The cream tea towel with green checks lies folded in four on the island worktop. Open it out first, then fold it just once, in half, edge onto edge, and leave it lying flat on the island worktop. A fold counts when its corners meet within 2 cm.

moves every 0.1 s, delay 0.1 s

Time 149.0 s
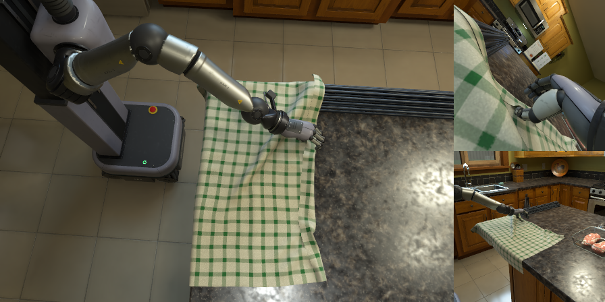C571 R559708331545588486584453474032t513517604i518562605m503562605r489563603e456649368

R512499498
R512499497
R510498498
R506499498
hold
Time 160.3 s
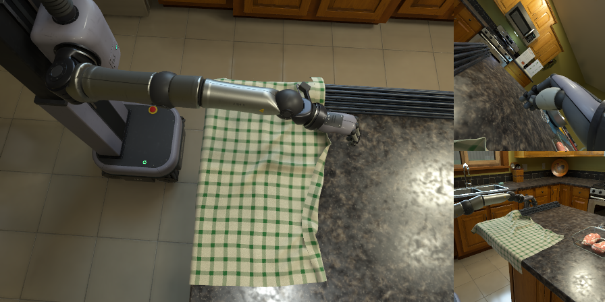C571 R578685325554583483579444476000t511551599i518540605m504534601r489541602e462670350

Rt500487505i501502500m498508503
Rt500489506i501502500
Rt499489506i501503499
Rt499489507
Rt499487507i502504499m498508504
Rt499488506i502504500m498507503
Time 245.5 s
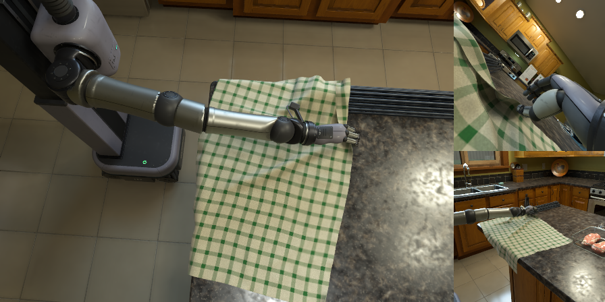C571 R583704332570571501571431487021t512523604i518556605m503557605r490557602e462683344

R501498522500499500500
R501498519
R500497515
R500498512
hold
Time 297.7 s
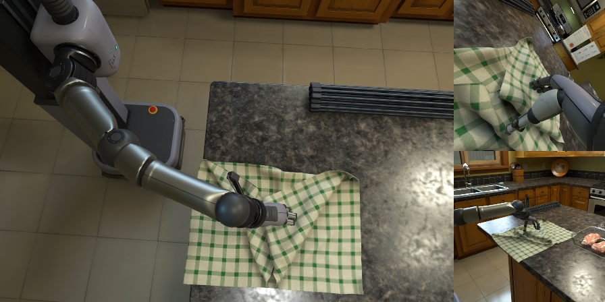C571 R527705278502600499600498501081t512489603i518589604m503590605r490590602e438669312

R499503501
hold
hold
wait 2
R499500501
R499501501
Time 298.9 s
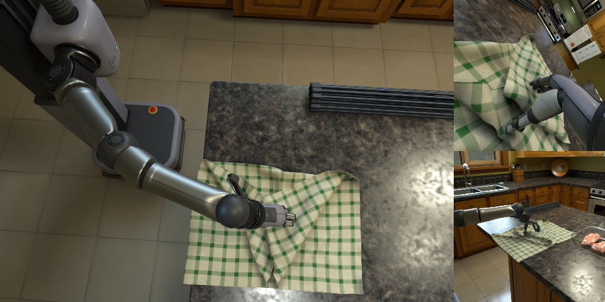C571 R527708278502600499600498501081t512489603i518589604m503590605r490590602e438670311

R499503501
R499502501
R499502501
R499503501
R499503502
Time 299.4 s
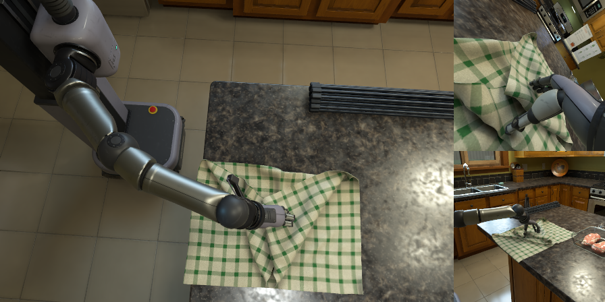C571 R527710278502600498600498501081t512489603i518589604m503590605r490590602e438671311

R499503502
R500503501
R500504501t501500500
R500499501
hold
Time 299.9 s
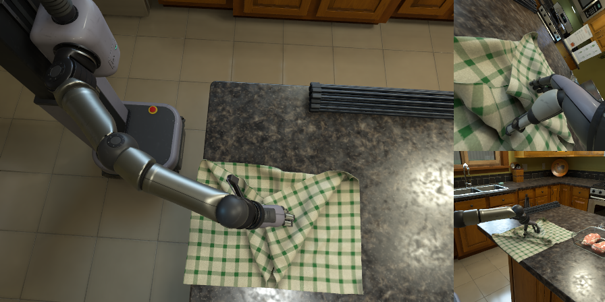C571 R527711278502600498600498501081t512489603i518589604m503590605r490590602e437671311

Rt502501501m501500501
hold
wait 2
R500500502500501500500m500499500
R501500505500503500500
R501501509500507500500
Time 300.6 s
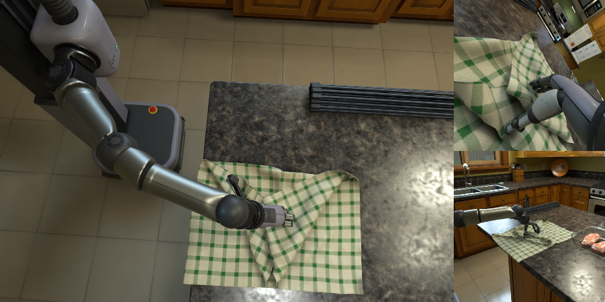C571 R527711278502600498600498501081t513489603i518589604m504590606r490590602e437671311

R502501513500511500500t502501501
R503501517500515499500
R504501520501517499500
R504501521501518499500
R504501521501518499500t502502501
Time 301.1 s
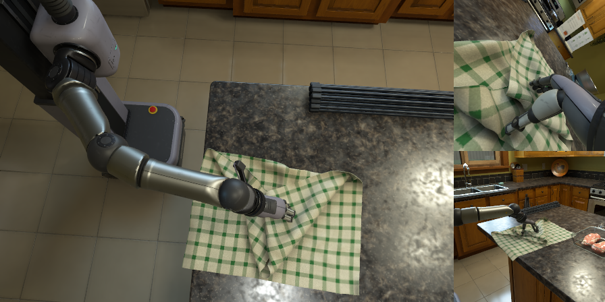C571 R528711284503600498598497483081t513489603i518589604m503590605r490590602e433667309

R504501520500517499500
R504501517500515499500
R503502513500511499500
R502502508500507500500
hold
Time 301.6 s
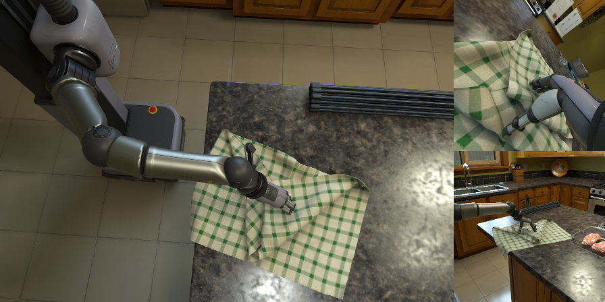C571 R530711291503600498593496463081t512489603i518589604m504590605r490590602e433661310

R500501502
hold
Rt503503501
hold
Rt504502501
hold
R500501500500501499500
R500502501500503499500
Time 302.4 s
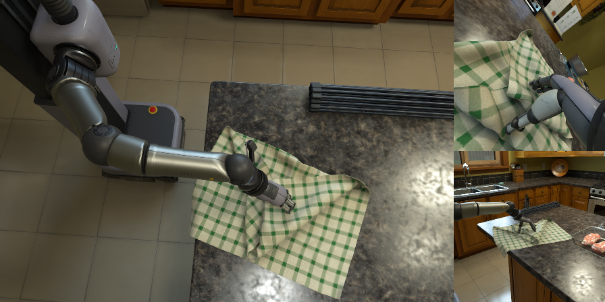C571 R530711291503600498592497461081t513489603i518589604m504590605r490590602e433661311

R501502503500506499500
R501502505500510500500m499500499
R502501507500513500500
R502501508500516499500
R502502508501517499500
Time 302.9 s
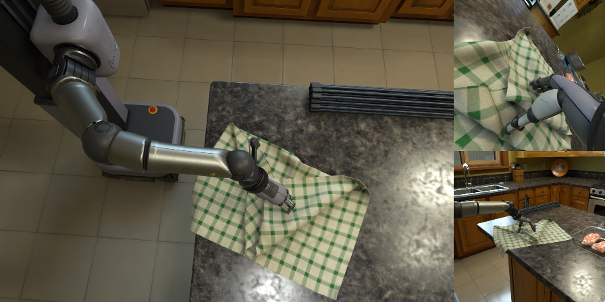C571 R530711292503600499588497453081t513489603i518589604m503590605r490590602e434659312

R502501508501518499500t502502501
R502501508500518499500m500500501
R502501507500518499500
R502501508500517499500
R502502507500517499500
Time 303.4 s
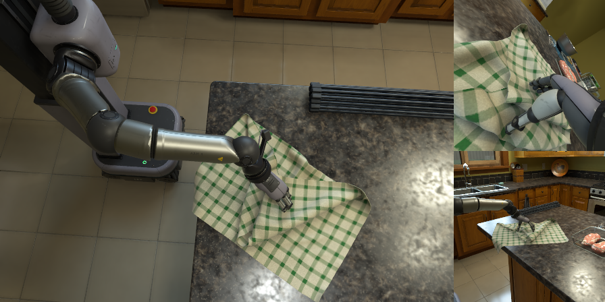C571 R531711295504600499574497433081t512490603i518589604m503590605r490590602e437655317

R501502506500518499500m500499500
R501501505500518499500
R501501505500518500500
R501502504500518500500
R501502504500518500500
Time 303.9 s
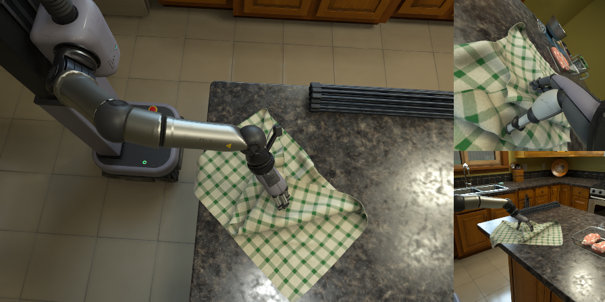C571 R531711297504600499555497417081t513490603i518589604m503590605r490590602e442654322

R500501504499517499500t503501500
R500502504499517499500
R500502504500518499500
R500501504500518500500
R500501503500518500500m500499501
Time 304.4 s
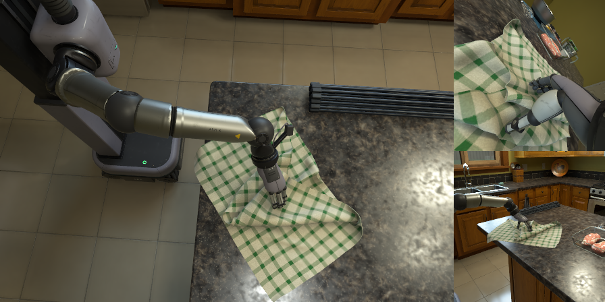C571 R532711299505600498534497406081t513490603i518589604m504590605r490590602e447654328

R499502502500517500500
R498502502499517500500
R498502501499518500500t502502501
R498501501500518500500
R499502501500517500500m499500500
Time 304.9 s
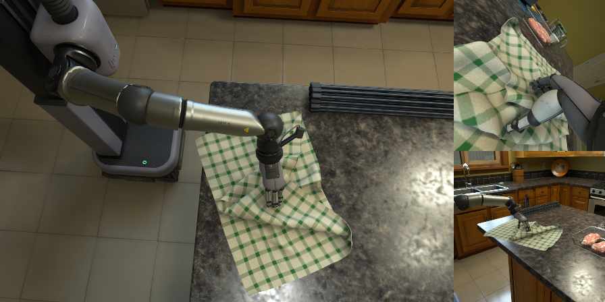C571 R531711299504600497510497401081t513490603i518589604m504589606r490590602e452657334

R499502502500515500500
R499502502500512500500t502502500
Rm498500499
hold
hold
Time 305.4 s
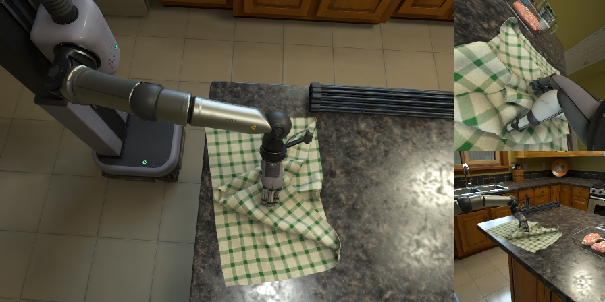C571 R531711299504600497490497401081t513491603i518589604m504590605r490590602e456662338

Rt502502500
hold
Rt502502500
Rt501502501m500499501
Rt501502500
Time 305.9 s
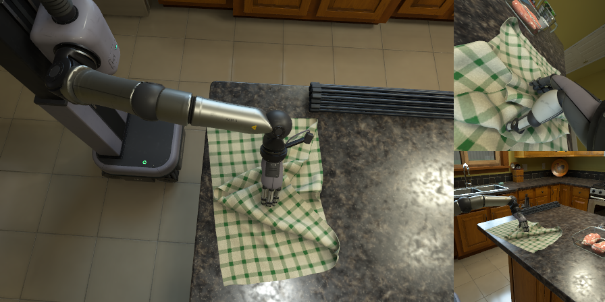C571 R531711299504600497489497401081t514492603i518589604m503590605r490590602e456662338

Rt501502500
R500499501500500500500
R500496501
R500491502t500507503i500497501m500496500r500496500
R501483506498501500500t499518502i500488501m500488500r500488500
R503475512496501498500r500488500
R505472520493501495500t499510500i500488500m500488500r500488500
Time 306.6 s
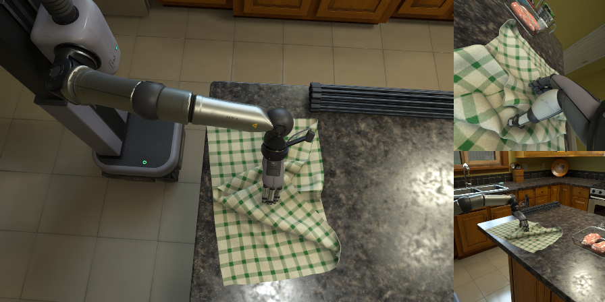C571 R531707300504600496489496401067t514503605i518582606m503583605r490583602e456662339

R507472527489501491500t499505499i500489500m500488500r500488500
R509475530487501489500i500495500m500490500r500495500
R509479531487502489500i500495500m500495500r500495500
R508485526490501492500t500505500i500497500r500497500
R505489519493501494500t502521496i500488499m500495499
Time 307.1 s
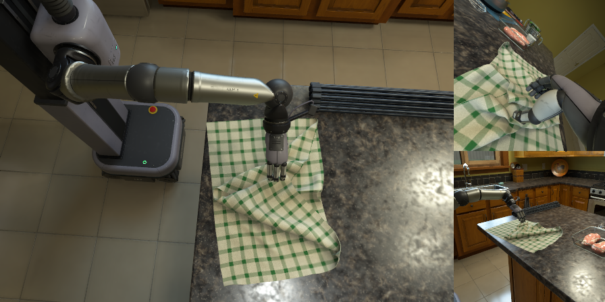C571 R535697310516597481486483403046t512511605i518570605m503569605r490571602e455654345

R503494512t500503500i500498500m500498500
R501496506t500495500m500499500
R500498503499500499500
hold
hold
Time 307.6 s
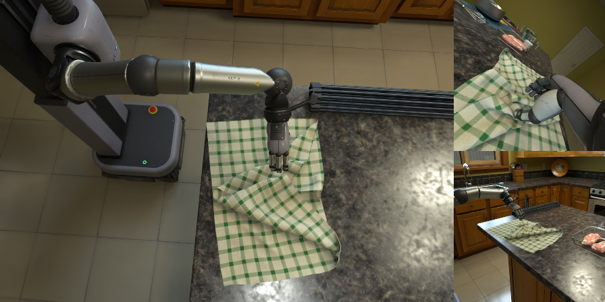C571 R537696314520595476484479403041t513513604i518567605m503567605r490568602e455652349

hold
R498499499501498501500t500505500i500495500m500495500r500495500
R498500498501495502500
R498502494503490504500i500495500m500495500r500495500
R497504492504486506500t500503500m500499500r500496500
R497505489505483507500t501516497i500490498m500495499e488495477
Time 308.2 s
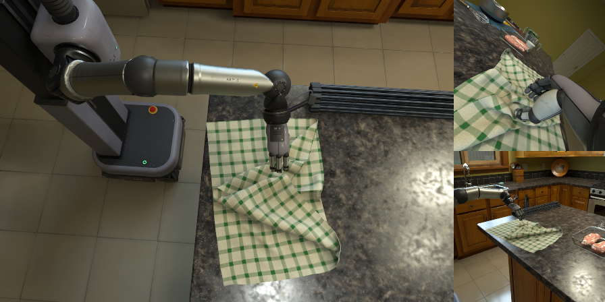C571 R536696313519596478490480403034t513516604i518563605m503563605r490564602e454651347

R497505488506480508500t500505499i500496499m500498499
R497506487506479508500t501517496i500490498m500493499
R497506487506479509500t499493501i500504501m500501500
R497506488506479508500m500502501
R498508489506480508500
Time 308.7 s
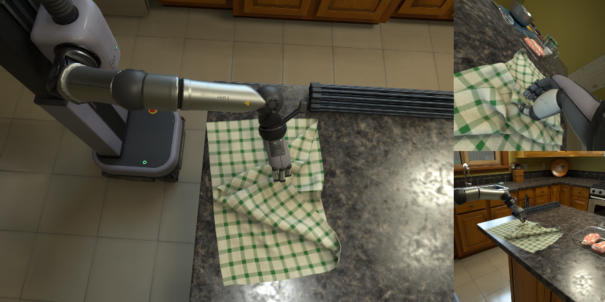C571 R535699308512599490518488402014t513529602i518554604m503557604r490561602e449649338

R498510491505484506500
R498513493503489505500
R498515496
R499516499501497501500
R499514500
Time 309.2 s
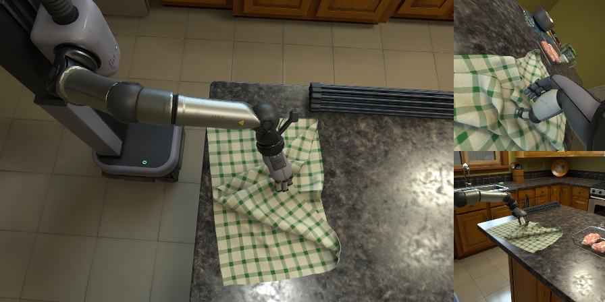C571 R534704304504600498539497408030t512518604i518560605m503561605r490561602e447651332

R499510500
hold
R499502501
hold
hold
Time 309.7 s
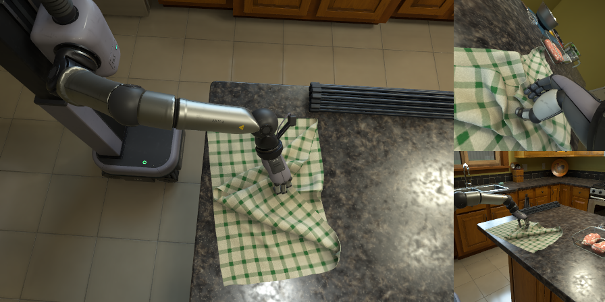C571 R534708304504600499540497409030t512518604i518560605m503561605r490561602e448652331

hold
Rt501504500i500496500m500496500r500496500
Ri500495500m500495500r500495500
Rt500504500i500495500m500495500
Rt500503500i500495500m500495500r500495500
Rt500503500i500495500m500495500r500495500
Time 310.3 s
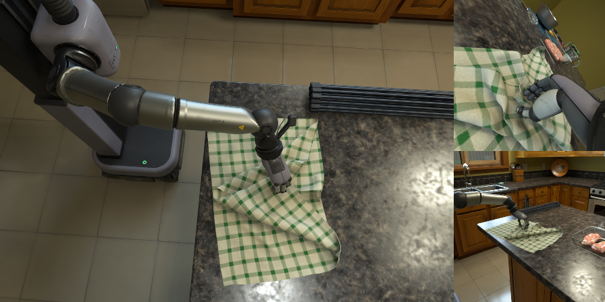C571 R534708304504600499540497408021t513522604i518555605m503556605r490557602e448652331

Rt500503500i500495500m500495500r500495500
Rt500503500i500495500m500494500r500495500
Rt500503500i500495500m500494500r500495500
Rt500503500i500494500m500494500r500495500
Rt500504501i500494500m500494500r500495500
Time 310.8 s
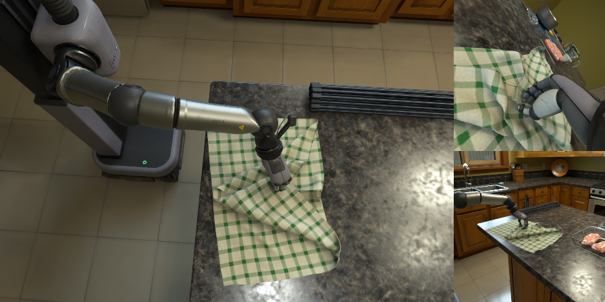C571 R534708304504600499540497408010t513526604i518548606m503548606r490549602e448652331

Rt500504500i500494499m500494499r500495500
Rt500505500i500494499m500494499r500495500
Rt500506500i500495499m500494500r500495500
Rt500506500i500496499r500495500
Rt500508499r500495500
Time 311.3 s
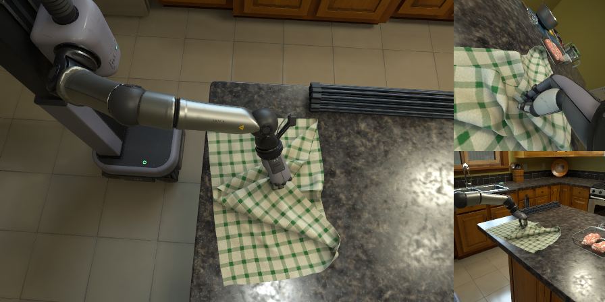C571 R534708304504600499540497408001t513529605i518542606m503542607r490542602e448652331

Rt501513496i499493497m501494497
Rt503529487i498484492m502489493
Rt506541475i497476486m503485490
Rt507544471i496474484m503483489
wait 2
Rt506542472
R499498501
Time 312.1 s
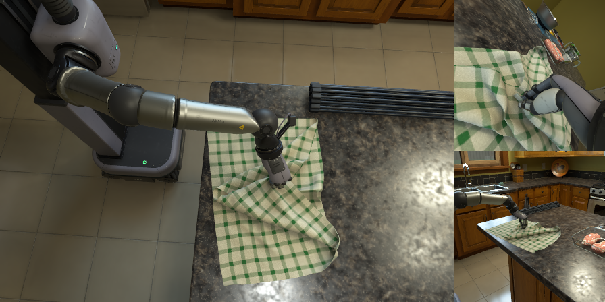C571 R534708304504600499540497408000t513531605i518542605m502543607r490538602e448652331

R499494499
R498489497
R497482494
R497476492
R497472491
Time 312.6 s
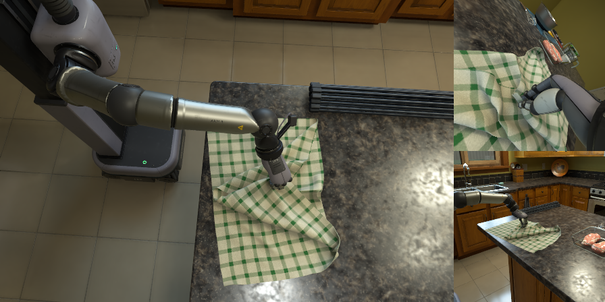C571 R534705302504600499540497408000t513531605i518542605m502543607r490538602e447652331

R497473492
R497478493
R498484495
hold
hold
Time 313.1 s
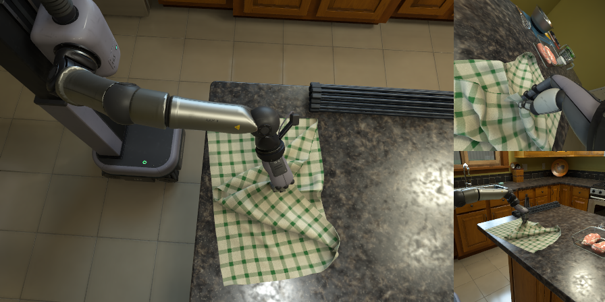C571 R533696299504600499540498408000t513531605i518542605m502543607r490538602e446650331

hold
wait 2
R498501499
R498504497501501499500
R497509492502502498500e497506490
R497513487504503497500
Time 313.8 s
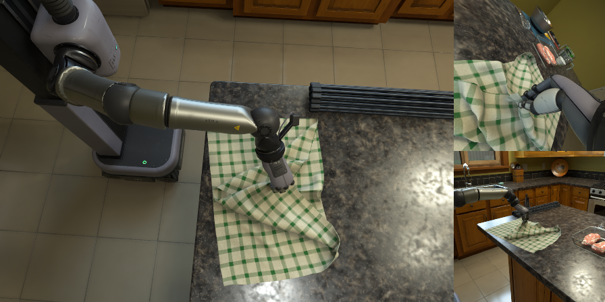C571 R533696298505600499540498408000t513531605i518542605m502543607r490538602e446650330

R496515482505505495500
R495515479506506494500
R494514476507506494500
R494512475507506494500
R495510475
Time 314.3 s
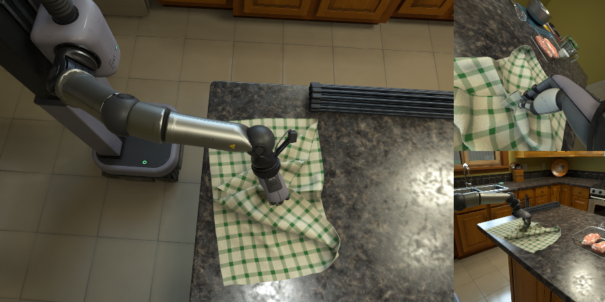C571 R532702291511599506534502406000t513531605i518542605m502543607r490538602e444654325

R496509477
R496506482
R497503487
R498501493
hold
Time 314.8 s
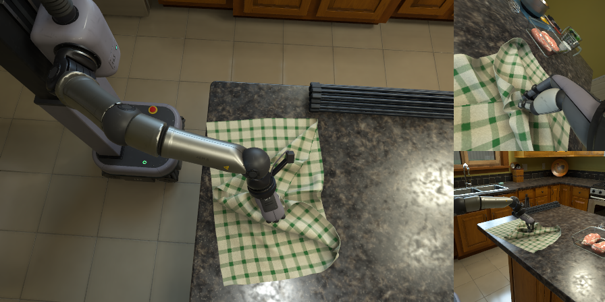C571 R531706282515598510531505405000t513531605i518542605m502543607r490538602e444658322

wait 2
Rt506541474i496475485m503483490r500501500
Rt504531483i497483491m502490493r499505500
Rt501509495i499501498m501504497r499512501
Rt499492499i499512500m501513499r499518500
Rt499489500i499517501m499512498r500513500
